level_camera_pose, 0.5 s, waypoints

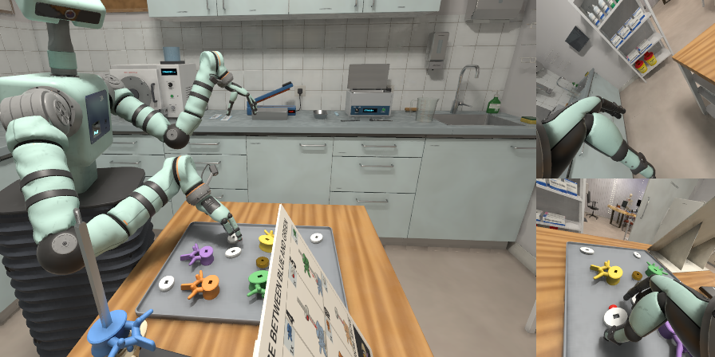R -97 422 686, 32 91 26, 60 2 -80, 35, tips 13 7 105, 13 72 106, 5 36 62. L -102 196 1156, 0 100 0, -98 0 -19, 81, tips 13 10 103, 18 -89 104, 3 -90 105. Base. Camera 1305, 0 37 93, 100 1 0
R476605422532591526560502420035t500500500i500500500m500500500 L475549539500600500402500481081t500500500i500500500m500500500 B500500500

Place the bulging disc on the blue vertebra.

R476610421531592526560502420034t500501500i499500500
